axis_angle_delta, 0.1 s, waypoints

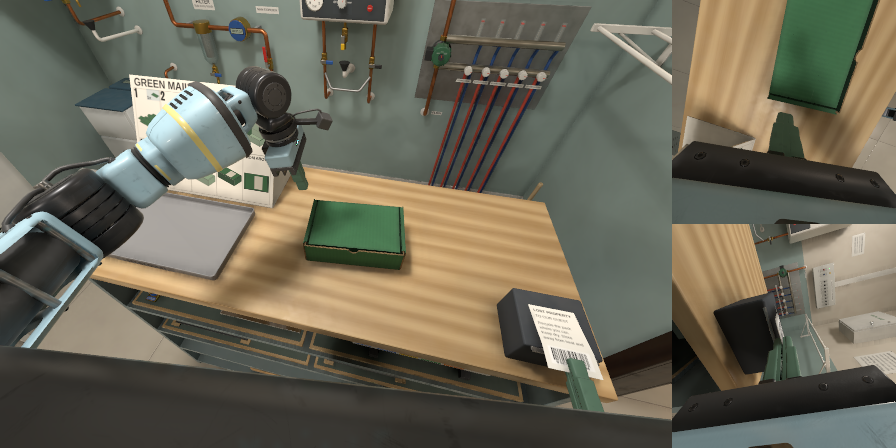R 273 -347 948, 99 -13 -2, 2 0 100, 0. L 588 129 1013, 6 -21 -98, -100 2 -7, 0. Base. Head 6 49. Camera 124 8 1415, 66 7 -75, 10 -100 0

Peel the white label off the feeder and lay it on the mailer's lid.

right position: -0.9 0.1 3.4; rotation: -0.09 -1.00 0.00 8.2; gripper: 0.0
left position: 0.0 0.0 0.0; rotation: -0.74 0.45 -0.50 0.9; gripper: 0.0
base: 0.0 0.0 0.0
head: 0.4 -0.1
